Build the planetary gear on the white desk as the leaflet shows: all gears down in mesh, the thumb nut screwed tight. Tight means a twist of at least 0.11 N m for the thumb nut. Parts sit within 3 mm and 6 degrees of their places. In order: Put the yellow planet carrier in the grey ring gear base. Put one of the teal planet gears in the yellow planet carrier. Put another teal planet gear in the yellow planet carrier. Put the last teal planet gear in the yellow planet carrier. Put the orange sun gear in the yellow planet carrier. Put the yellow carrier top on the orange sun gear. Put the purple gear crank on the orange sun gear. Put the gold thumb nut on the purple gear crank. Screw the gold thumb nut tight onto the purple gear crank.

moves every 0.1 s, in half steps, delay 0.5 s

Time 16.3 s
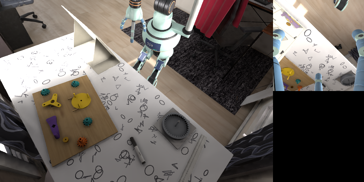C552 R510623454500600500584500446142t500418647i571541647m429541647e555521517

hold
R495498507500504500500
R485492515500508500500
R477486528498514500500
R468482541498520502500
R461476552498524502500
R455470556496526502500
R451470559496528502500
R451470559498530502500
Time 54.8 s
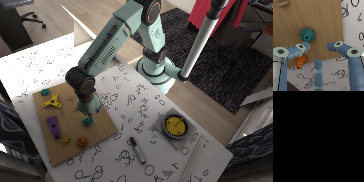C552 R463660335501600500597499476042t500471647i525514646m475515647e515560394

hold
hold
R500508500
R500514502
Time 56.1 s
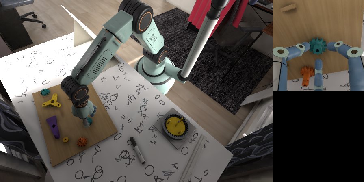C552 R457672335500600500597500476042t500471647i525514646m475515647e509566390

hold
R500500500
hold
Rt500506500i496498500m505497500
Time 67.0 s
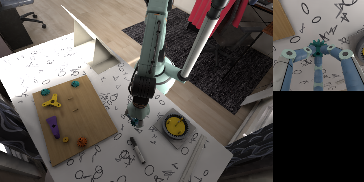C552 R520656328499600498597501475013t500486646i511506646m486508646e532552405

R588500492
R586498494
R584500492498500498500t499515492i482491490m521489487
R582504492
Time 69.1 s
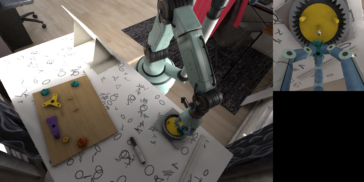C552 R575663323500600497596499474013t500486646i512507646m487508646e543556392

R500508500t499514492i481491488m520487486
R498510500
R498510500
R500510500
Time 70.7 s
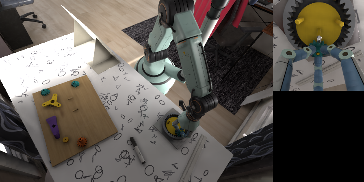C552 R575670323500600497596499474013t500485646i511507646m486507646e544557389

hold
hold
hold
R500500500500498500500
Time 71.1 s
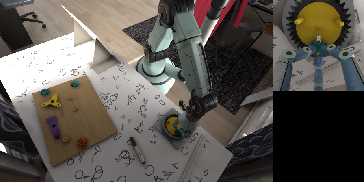C552 R575670323500600497596499474014t500485646i512507646m486508646e544557389

R500502500500496500500
R500502500500494500500
R500502500
R500502500500502500500
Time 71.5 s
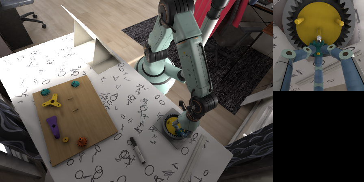C552 R575670323500600497596499474014t500485646i512507646m486508646e544557389

R500504500500506500500
R500502500500508500500
R500502500500504500500
R500502500500498500500
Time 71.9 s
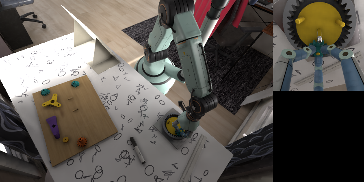C552 R575670323501600497597499477014t500485646i512507646m486508646e544557389

R500502500500496500500
R500502500
R500502500
R500502500
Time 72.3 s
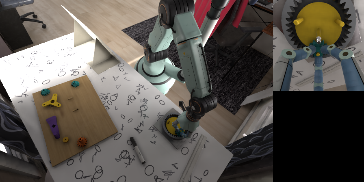C552 R575671323500600497596499473014t500485646i512507646m486508646e544558388

R500502500
R500502500
R500502500
hold
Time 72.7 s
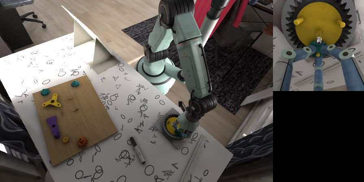C552 R575671323501600497597499474014t500485646i512507646m486508646e544558388

hold
hold
R500504500t499510495i488493493
R500506500
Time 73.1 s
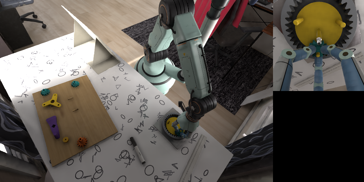C552 R575672323501600497597499474014t500485646i512507646m486508646e544558388

R500506500
R500506500
hold
R500500500t499512494i484493491m518490489
Rt499512494
Rt499512494
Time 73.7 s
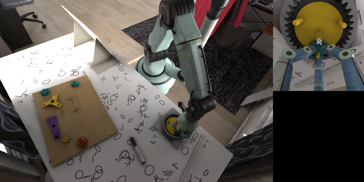C552 R575672323501600497597499474013t500485646i512506646m486508646e544558388

Rt499512494
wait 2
Rt499507496i491495495m511494494
Rt500501499i498499499m502499499
Rt500498500i501501500m499501500
Rt500496500i503502500m497502500
Rt500494500i507504500m495503500
Rt500494501i508505500m494503500
Ri505503500m497502500
hold
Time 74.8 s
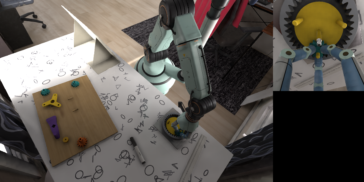C552 R575672323501600497597499474015t500484646i512507646m485509646e545558387

hold
hold
R500484500t500499500i501500500
R500468500t500498500i502501500m498501500
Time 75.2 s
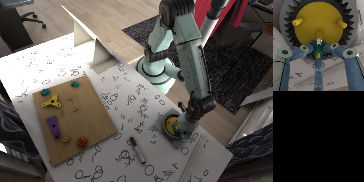C552 R575673323501600497597499474028t500478646i519511646m480511646e545558387

R498450500t500498500
R494438503t500498500i502501500
R481444510
R463456517t500499500
R442472528
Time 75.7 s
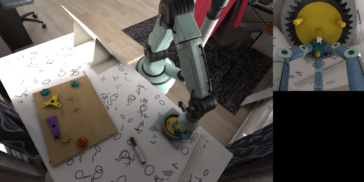C552 R575670323501600497597499474031t500477647i520511646m480512646e544558388

R429488537502502500500
R421496540
R417500540
R417502540500502502500
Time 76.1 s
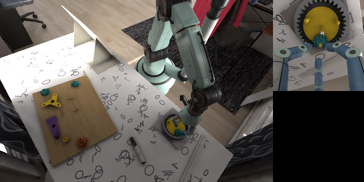C552 R572659324501600497597499474035t500475647i522513646m478513646e542554395

R419504540
R419502538502502502500
R419502538
R417502540
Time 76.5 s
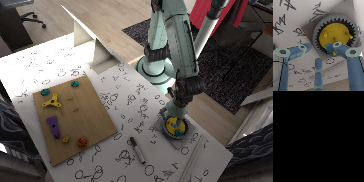C552 R557656332501600498596498474035t500474647i522513646m478513646e536551405

R418500542500502502500
R418500542
R418502542502502502500
R417500540
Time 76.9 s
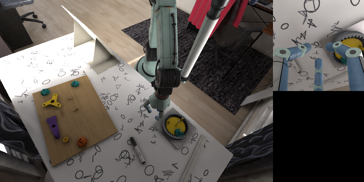C552 R539657341501600498596498472035t500474647i522513646m478513646e533548415

R419500540502502502500
R419500538
R419500536
R417500538502502502500
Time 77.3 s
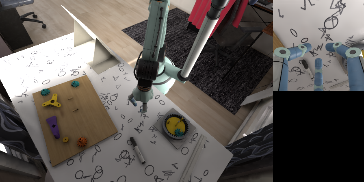C552 R521657349501600498596498471035t500474647i522513646m478513646e535547422

R415500540
R415504540
R415506540502502504500
R417504540
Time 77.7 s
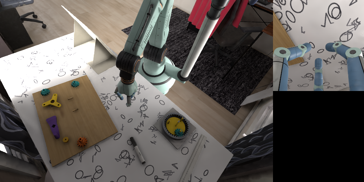C552 R503657358502600498595498470035t500474647i522513646m478513646e537547423

R417502540500502502500
R417500538500502502500
R417500538502502502500
R417500540
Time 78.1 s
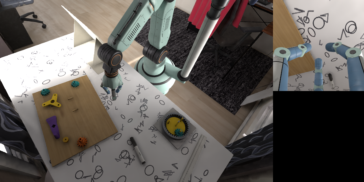C552 R485657366502600499595498469035t500474647i522513646m478513646e537547419

R418502544502502502500
R420502544
R420502542
R415502540500502502500
